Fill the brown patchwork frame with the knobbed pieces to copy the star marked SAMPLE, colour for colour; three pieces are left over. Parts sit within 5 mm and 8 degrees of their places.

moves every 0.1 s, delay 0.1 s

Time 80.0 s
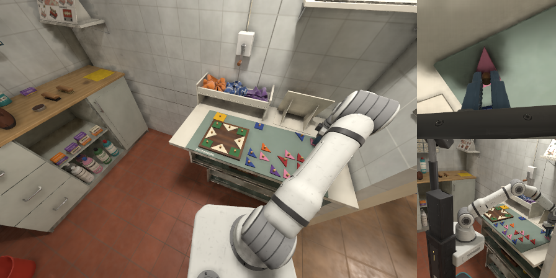C550 R654660375500600500430500428010e595558318

R494461500500495500500
R486473499500490500500
R473485498500482500500
R460493497500473500500
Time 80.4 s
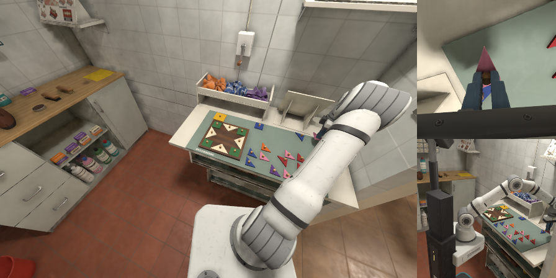C550 R650646375501600501438501421010e590551314

R449498496499466500500
R444500496499461500500
R442500495500459500500
R442500495500459501500
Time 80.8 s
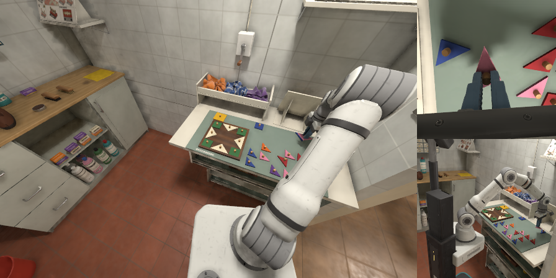C550 R628646374501600501486501401010e579541312

R441500496500459501500
R440500497500459501500
R439500497500459500500
R440501497499460500500
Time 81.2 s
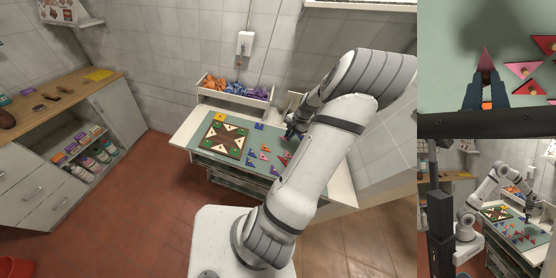C550 R603646373500600501545501411010e566532308

R442501496499460501500
R443500496500459501500
R442500496500459501500
R441500496500459500500
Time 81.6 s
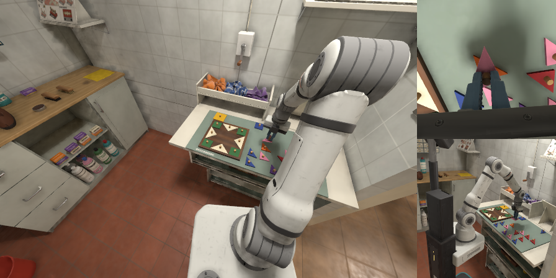C550 R577646372500600501588500452010e553527306

R440500496500459500500
R441499495500459501500
R441500496500459501500
R442503497500460501500
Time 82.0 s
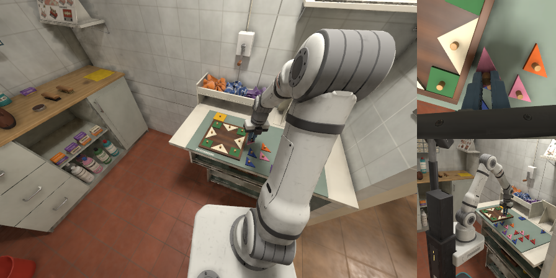C550 R552646370500600501599500511010e543524303

R444507498499462500500
R449509498500465500500
R461511498500473501500
R474511498500481501500
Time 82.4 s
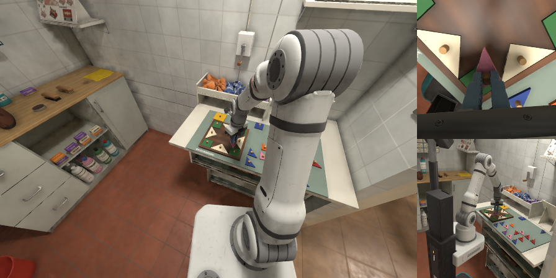C550 R529649369500600500579500561010e533524303

R487509499500490501500
R495506500
R500503500
hold
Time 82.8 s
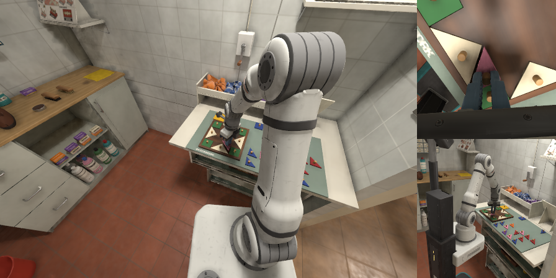C550 R523653368499600500571501571010e530525306

hold
hold
R500505500
R500511501
R500513501
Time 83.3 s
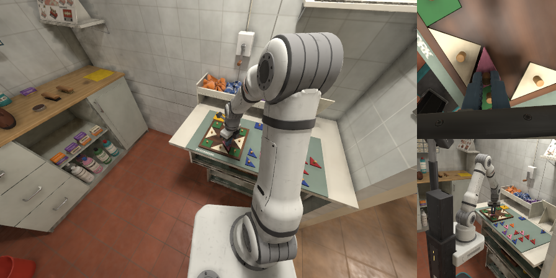C550 R524654369499600500571501571010e530526307

R500512500
R500508498
R500505497
R500502496
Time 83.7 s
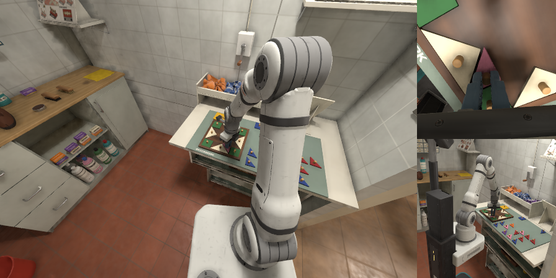C550 R524659368499600500571501570010e530528310

R501501495
R501500496
hold
hold
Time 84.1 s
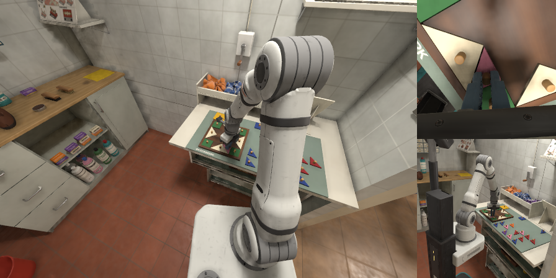C550 R524659367499600500571501570010e530527309

R500500500500500500515
R500500500500500500512
hold
hold
R500498500
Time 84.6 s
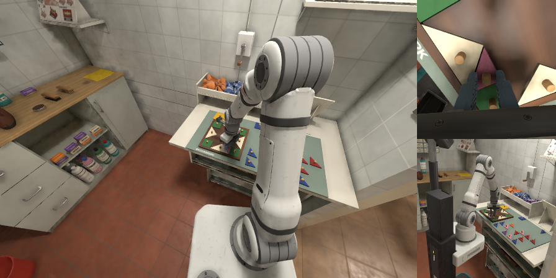C550 R524659367499600500571501570025e530527309

R499487500
R500476499
R505474495500501500500
R514480491500502500507
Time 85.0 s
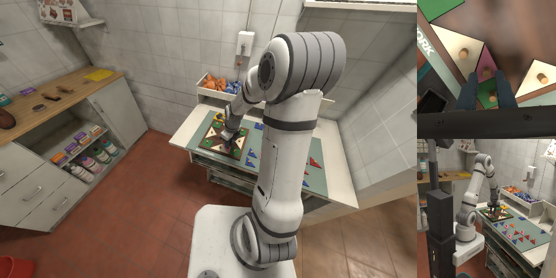C550 R524653367499600500571500570022e530525306

R527489485500504500500
R540495478500505500500
R551498471499506500500
R558499466499508500500
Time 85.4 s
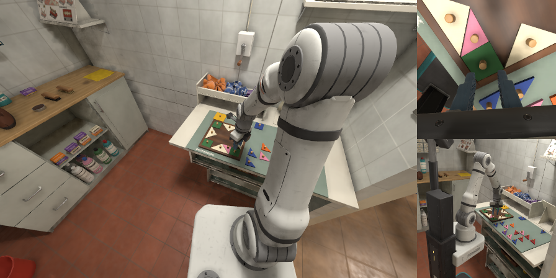C550 R537649359499600500575501566029e535521297

R561499463500508499500
R562499461500508499500
R561501462500508499500
R561505463499508499500
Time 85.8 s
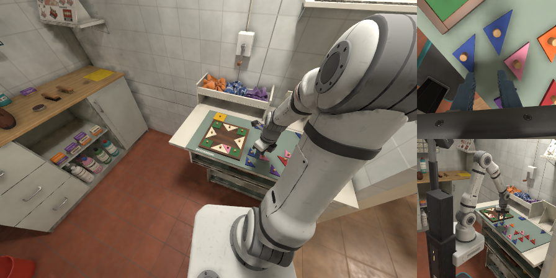C550 R562648343498600500582501557029e543518287

R558507464499508499500
R554508466500508499500
R544508471500506499500
R533508479499504499500
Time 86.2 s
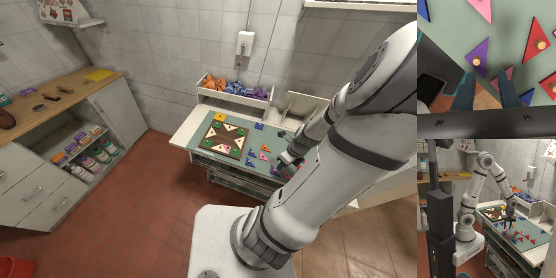C550 R586651328498600501588501547029e551518283

R520506490
R510504496499501499500
R503502499
hold
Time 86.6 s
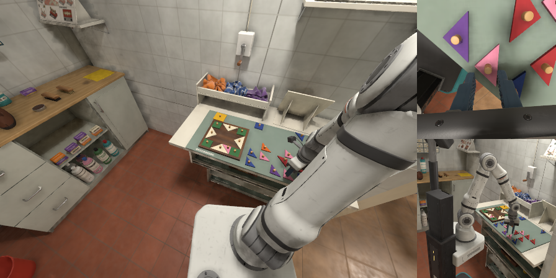C550 R593653323499600500590501544029e556519283

hold
hold
R501507501
R501515501
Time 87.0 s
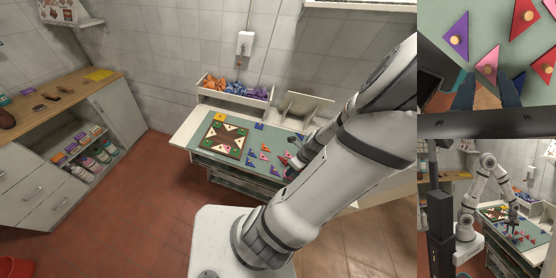C550 R593654324499600500590501544029e557519283

R501517501
R500514501
R500509501
R500505500
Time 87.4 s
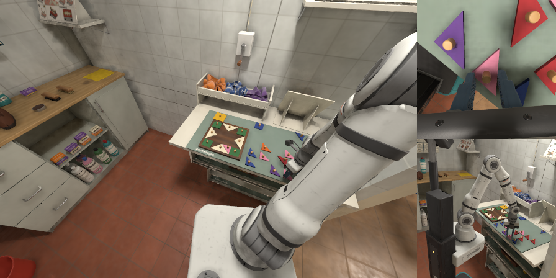C550 R593660324499600500590501544029e561522288

R500502500
hold
hold
R500499500500500500471
hold
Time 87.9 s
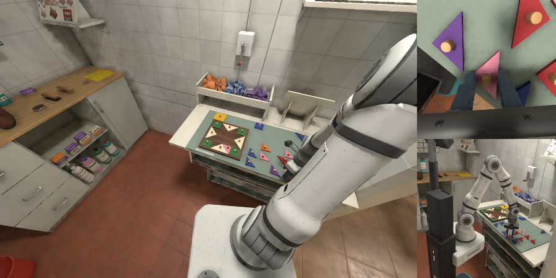C550 R593661324499600500590501544029e562522289

hold
hold
hold
hold
